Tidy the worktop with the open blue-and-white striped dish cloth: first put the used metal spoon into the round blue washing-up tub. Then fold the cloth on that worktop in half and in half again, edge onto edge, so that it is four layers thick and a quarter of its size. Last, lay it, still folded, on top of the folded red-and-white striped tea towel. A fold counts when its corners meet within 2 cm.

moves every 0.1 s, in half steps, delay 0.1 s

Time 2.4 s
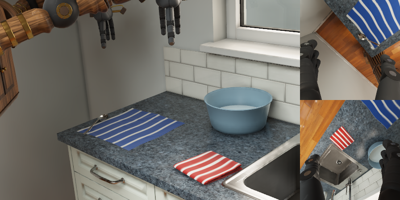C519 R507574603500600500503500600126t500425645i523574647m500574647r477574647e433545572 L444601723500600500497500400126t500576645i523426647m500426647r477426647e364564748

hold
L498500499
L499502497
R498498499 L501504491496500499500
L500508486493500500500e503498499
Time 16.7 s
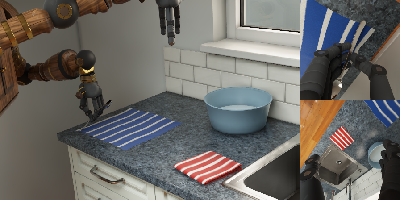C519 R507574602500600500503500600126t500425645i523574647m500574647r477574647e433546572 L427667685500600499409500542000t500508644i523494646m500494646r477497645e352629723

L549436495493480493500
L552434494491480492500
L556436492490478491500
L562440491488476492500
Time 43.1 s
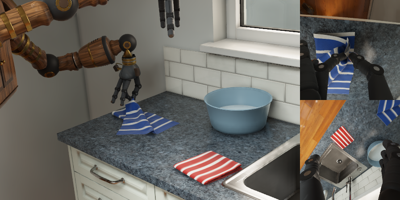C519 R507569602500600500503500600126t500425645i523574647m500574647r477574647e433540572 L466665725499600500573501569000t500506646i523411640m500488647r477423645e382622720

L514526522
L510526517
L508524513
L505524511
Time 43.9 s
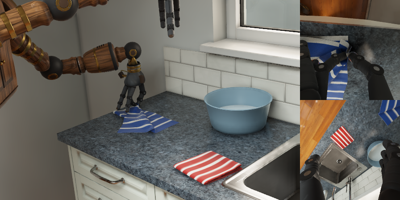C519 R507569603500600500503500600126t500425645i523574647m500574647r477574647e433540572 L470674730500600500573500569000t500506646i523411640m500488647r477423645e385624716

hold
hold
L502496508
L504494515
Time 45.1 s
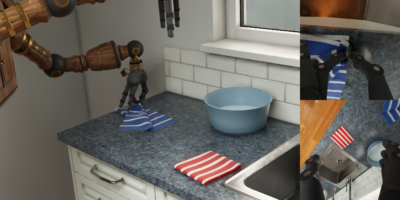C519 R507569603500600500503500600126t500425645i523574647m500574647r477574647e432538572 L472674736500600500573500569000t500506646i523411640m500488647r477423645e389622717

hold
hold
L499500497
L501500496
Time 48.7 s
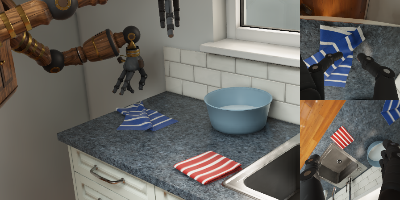C519 R507569603500600500503500600126t500425645i523574647m500574647r477574647e433540572 L470657731500600500573500569030t500525645i523397629m500477647r477398629e387618721

hold
hold
L493500471499516497500t500507500m500493500
L488502443498530496500
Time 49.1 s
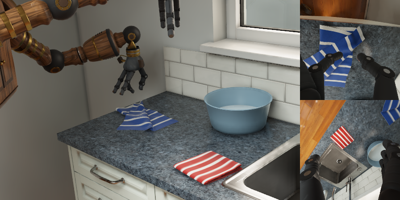C519 R507569603500600500503500600126t500425645i523574647m500574647r477574647e433540572 L470657731500600500574500567030t500525645i523397629m500477647r477398629e387618721

L486502435498536496500
L486502435498536496500
L486504435498536496500
L486502435498536496500
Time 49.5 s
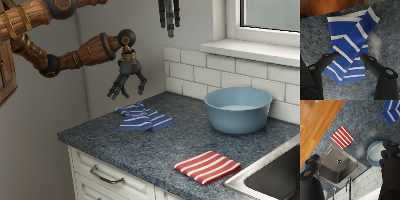C519 R508569603500600500503500600126t500425645i523574647m500574647r477574647e433540572 L467658716504600498589497545043t500531645i523397629m500470647r477398629e383622719

L486502435498536496500
L486502435498536496500
R499498502 L486502438498536496500
L488502439496532495500
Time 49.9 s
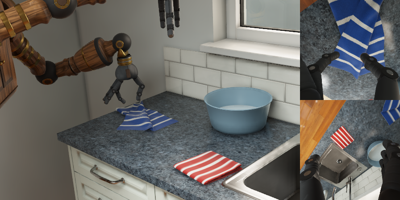C519 R507568602500600500503500600126t500425645i523574647m500574647r477574647e432539572 L464659701506600496598495518043t500531645i523397629m500470647r477398629e381628714

L491504453495510497500
L494502467494486498500
L496502478494472498500
L496502488494466498500
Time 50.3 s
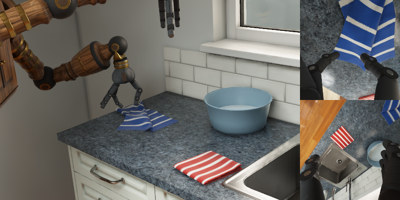C519 R507569603500600500503500600126t500425645i523574647m500574647r477574647e432539572 L463659692509599492598493516044t500531645i523397629m500470647r477398629e379632709

L497502491493464500500
L497500493494462501500
L499500494496464499500
L499500494496464499500
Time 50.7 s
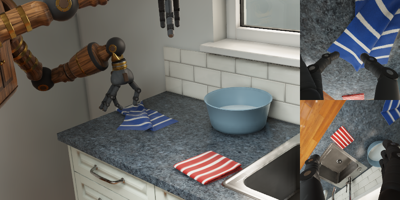C519 R507569602500600500503500600126t500425645i523574647m500574647r477574647e433541572 L462660690511599491590494544044t500531645i523397629m500470647r477398629e377633709

R500500500 L498502496496464499500
L498502496494464498500
L498500496494464498500
L498500496496464499500
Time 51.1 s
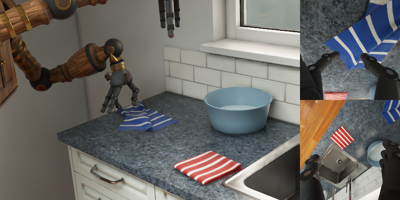C519 R507569602500600500503500600126t500425645i523574647m500574647r477574647e433539572 L462660689515598491574495567044t500531645i523397629m500470647r477398629e375633710

L498502496496464499500
L499502494494464501500
L499500494494464501500
L498500496496464499500
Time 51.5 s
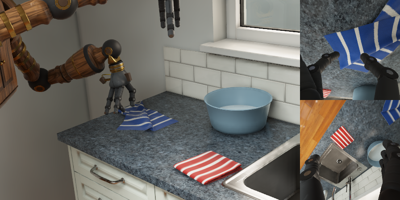C519 R507569602500600500503500600126t500425645i523574647m500574647r477574647e433539572 L462661688517598492552498585044t500531645i523397629m500470647r477398629e373634709

L498500496496464499500
R496498499 L497500498494464498500
L497500498494464498500
R500500500 L498500496496464499500
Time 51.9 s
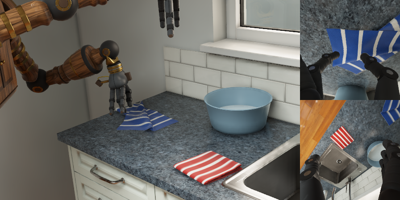C519 R507569603500600500502500600126t500425645i523574647m500574647r477574647e433540572 L461661688520598493526502597044t500531645i523397629m500470647r477398629e372634709

R501500498 L502502494496466499500
R502500497 L502502494494466501500
L501500496494464501500
L499500497496464499500
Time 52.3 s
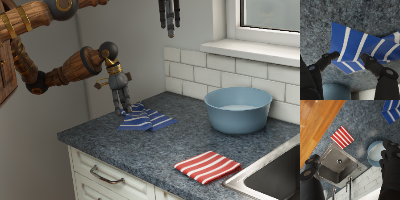C519 R508569602500600500503500600126t500425645i523574647m500574647r477574647e433540572 L462661686521598495499505600044t500531645i523397629m500470647r477398629e371636707

L497500498494464498500
R498498503 L494500498494464498500
L497500498496464499500
L501502496494464498500
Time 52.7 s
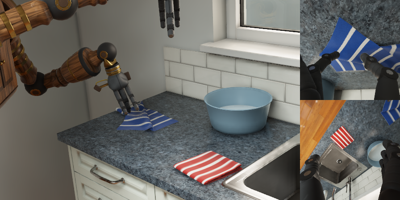C519 R507569603500600500503500600126t500425645i523574647m500574647r477574647e433540572 L461661686523597497471510595044t500531645i523397629m500470647r477398629e370637706

L501502496494464498500
L498500496494464498500
L497500498494464498500
L498502496494466498500
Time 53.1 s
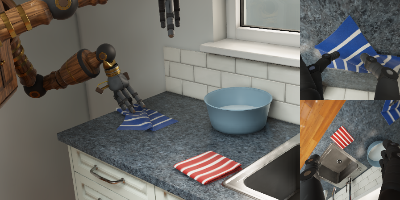C519 R507569603500600500503500600126t500425645i523574647m500574647r477574647e433540572 L461662685525597500445514583044t500531645i523397629m500470647r477398629e370638704

L498502496494466498500
L499500497494464498500
L499500497494464498500
L499500497494464498500
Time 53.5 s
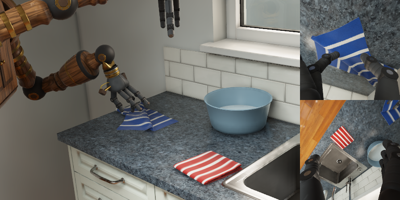C519 R507569603500600500503500600126t500425645i523574647m500574647r477574647e433540572 L461662685526597502425519564044t500531645i523397629m500470647r477398629e369640701

L498500496492464497500
L498500496492464497500
L498502496494466498500
L499502497495466497500
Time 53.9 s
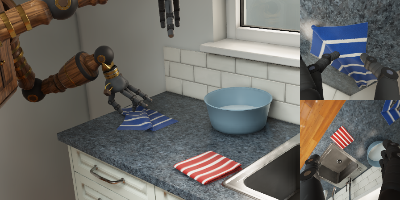C519 R507569603500600500503500600126t500425645i523574647m500574647r477574647e433540572 L461663684527596504411523539044t500531645i523397629m500470647r477398629e369641699

L499500497493464496500
L498500496492464497500
L498500496492464497500
L499500497493464496500
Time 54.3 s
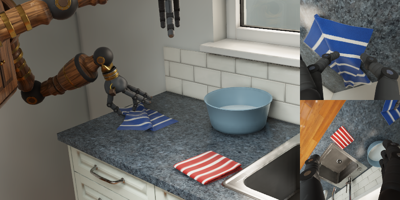C519 R507569603500600500503500600126t500425645i523574647m500574647r477574647e433540572 L461663683527596507404527512044t500531645i523397629m500470647r477398629e368642696

L499502497493466496500
L499502494493466496500
L499500494493464496500
L499500497493464496500
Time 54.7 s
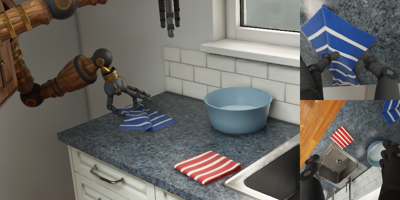C519 R508569603500600500503500600126t500425645i523574647m500574647r477574647e433540572 L461664682529595509406530484044t500531645i523397629m500470647r477398629e368644693

L498500496493466496500
R498498499 L498500496493466496500
R500498500 L498500499493464496500
R502500501 L498502499494464494500
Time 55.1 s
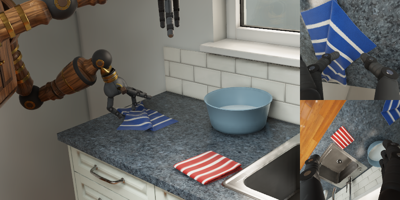C519 R507569602500600500503500600126t500425645i523574647m500574647r477574647e432539572 L460664682529595512415531458044t500531645i523397629m500470647r477398629e368645689

L499502497493464493500
L498500496492464494500
L498500496493466496500
L498502496494466494500
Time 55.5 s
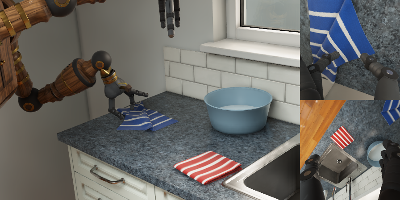C519 R507569603500600500503500600126t500425645i523574647m500574647r477574647e432538572 L460664681529594515432532434044t500531645i523397629m500470647r477398629e367647686

L501502496494464494500
L501500496493464493500
L499500494493466493500
L498502496494466494500
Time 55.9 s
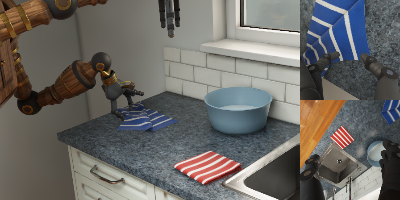C519 R508569602500600500503500600126t500425645i523574647m500574647r477574647e433539572 L460664681530594519455531416044t500531645i523397629m500470647r477398629e368648682

L498502496494466494500
L499500497493466493500
L499500497493464493500
L499500497494464494500
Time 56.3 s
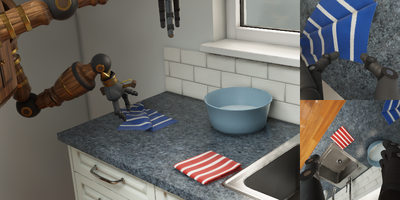C519 R507569602500600500503500600126t500425645i523574647m500574647r477574647e433540572 L460665680529593522480528406044t500531645i523397629m500470647r477398629e367649677

L499500497496466492500
L501500496494466491500
L498502496493464493500
L498502496494464494500
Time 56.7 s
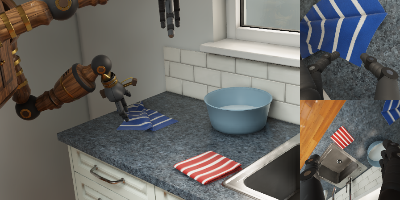C519 R507569602500600500503500600126t500425645i523574647m500574647r477574647e433540572 L460665679528593525508524403044t500531645i523397629m500470647r477398629e368650673

L499500497496466492500
L499500497496468492500
L499500497496480495500
L498500499498494499500
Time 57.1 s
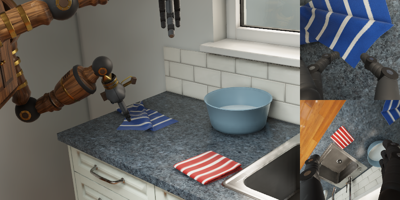C519 R508569602500600500503500600126t500425645i523574647m500574647r477574647e433540572 L460666679526592528534519408044t500531645i523397629m500470647r477398629e369650668

hold
R499500502 L499500502
R501500498 L503500499
R502500497 L502500497
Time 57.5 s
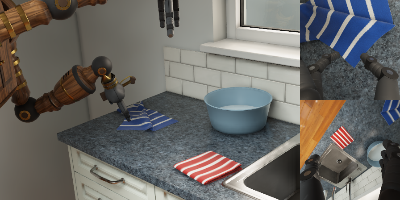C519 R507569603500600500503500600126t500425645i523574647m500574647r477574647e433540572 L460666679526592528534518408044t500531645i523397629m500470647r477398629e368650668

hold
R498498499
hold
R498498503
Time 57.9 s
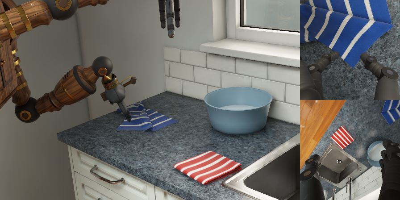C519 R507569602500600500503500600126t500425645i523574647m500574647r477574647e433540572 L460666678526592528534518408044t500531645i523397629m500470647r477398629e369650668

L498500503
hold
R498500499
hold
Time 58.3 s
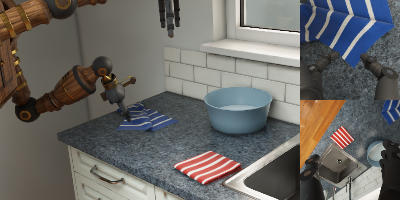C519 R507569603500600500503500600126t500425645i523574647m500574647r477574647e433539572 L460666679526592528534518408044t500531645i523397629m500470647r477398629e368650668

hold
hold
L498500499497484498500
L499502497494468494500
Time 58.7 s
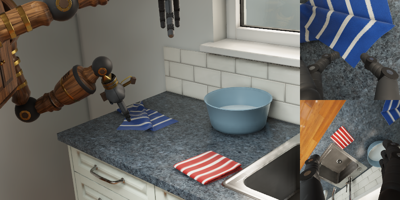C519 R507569602500600500503500600126t500425645i523574647m500574647r477574647e433540572 L460666679526592528536518408044t500531645i523397629m500470647r477398629e368650668

L501502496494464494500
L501502496494464494500
L499502497494466491500
L499502497494466491500
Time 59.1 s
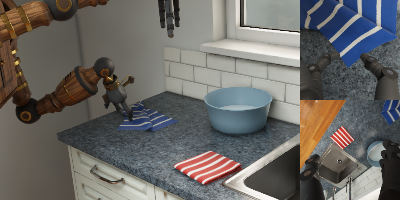C519 R507569602500600500503500600126t500425645i523574647m500574647r477574647e433541572 L460666678522593531561511421044t500531645i523397629m500470647r477398629e370650665

L498502496494464494500
L499502497494464494500
L501502496493466493500
L499504497494466494500
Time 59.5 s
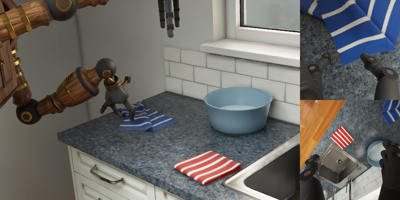C519 R507569603500600500503500600126t500425645i523574647m500574647r477574647e433540572 L460667677519593532580504440044t500531645i523397629m500470647r477398629e371650662

L499504497494464494500
L499506497494464494500
L499508497493464496500
L499512497492466497500
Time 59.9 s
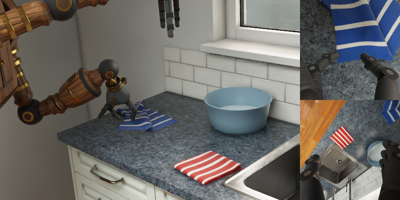C519 R507569603500600500503500600126t500425645i523574647m500574647r477574647e433540572 L459669677514594532594498465044t500531645i523397629m500470647r477398629e373650661

L499524497494478501500
L500532500497492505500
L500520500497498505500
hold
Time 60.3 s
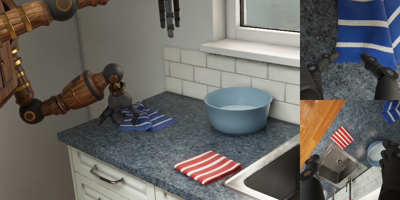C519 R507569602500600500503500600126t500425645i523574647m500574647r477574647e433540572 L459674676508595530598498478044t500531645i523397629m500470647r477398629e375650661

hold
hold
hold
L500500500
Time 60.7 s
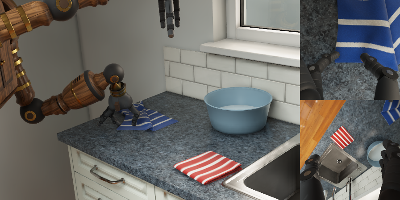C519 R507569602500600500503500600126t500425645i523574647m500574647r477574647e433540572 L459674676508595530598499478044t500531645i523397629m500470647r477398629e375650662

hold
hold
L502492501491510499500
L503486502479520498500
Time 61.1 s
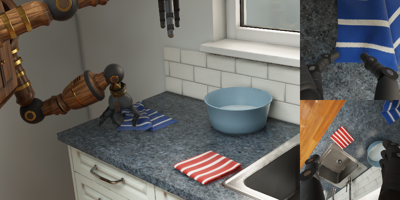C519 R507569602500600500503500600126t500425645i523574647m500574647r477574647e433540572 L460674676508595529597498477044t500531645i523397629m500470647r477398629e375650662

L503486507475524498500
L503486507475526498500
L504486505474526499500
L504486505478530500500
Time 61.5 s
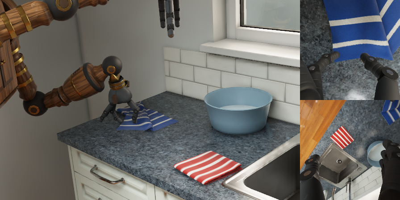C519 R507569603500600500503500600126t500425645i523574647m500574647r477574647e433540572 L461671677514599509591491460044t500531645i523397629m500470647r477398629e375648677

L501490503493556500500
L500496500506584499500
L499498502512598501500
R500498500 L499500502514600500500
